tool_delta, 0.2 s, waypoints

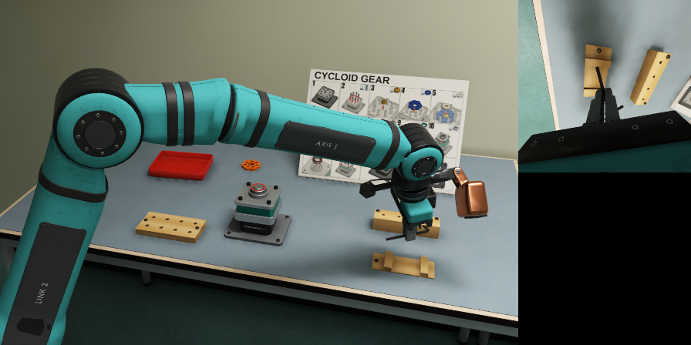R 308 661 908, 14 97 22, -13 -20 97, 4. Camera 749, 0 49 87, 100 1 0

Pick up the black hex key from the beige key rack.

R496512489514496486496
